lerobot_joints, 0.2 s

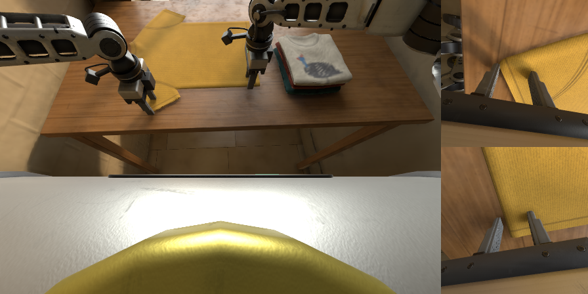R joints 86 22 -104 77 -90 74 -37, 505 -102 818, -1 0 -100, 100 4 -1, 42. L joints 86 53 -107 110 81 -72 -29, 405 225 817, 1 0 -100, 100 4 1, 50. Torso joints 381. Base. Head 0 69. Camera 96 0 1227, 36 0 -93, 0 -100 0
{"right_j1.pos": 85.7, "right_j2.pos": 22.1, "right_j3.pos": -104.4, "right_j4.pos": 76.7, "right_j5.pos": -90.2, "right_j6.pos": 73.9, "right_j7.pos": -37.0, "right_grip.pos": 38, "left_j1.pos": 86.4, "left_j2.pos": 52.8, "left_j3.pos": -106.8, "left_j4.pos": 109.8, "left_j5.pos": 80.7, "left_j6.pos": -72.3, "left_j7.pos": -29.0, "left_grip.pos": 45, "t1.pos": 380.6, "forward.pos": 0.0, "left.pos": 0.0, "turn_left.pos": 0.0, "pan.pos": 0.0, "tilt.pos": 68.8}

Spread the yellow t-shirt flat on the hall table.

{"right_j1.pos": 85.7, "right_j2.pos": 22.1, "right_j3.pos": -104.4, "right_j4.pos": 76.8, "right_j5.pos": -90.2, "right_j6.pos": 73.8, "right_j7.pos": -37.0, "right_grip.pos": 38, "left_j1.pos": 86.4, "left_j2.pos": 52.9, "left_j3.pos": -106.8, "left_j4.pos": 109.8, "left_j5.pos": 80.6, "left_j6.pos": -72.2, "left_j7.pos": -29.0, "left_grip.pos": 45, "t1.pos": 380.6, "forward.pos": 0.0, "left.pos": 0.0, "turn_left.pos": 0.0, "pan.pos": 0.0, "tilt.pos": 68.8}
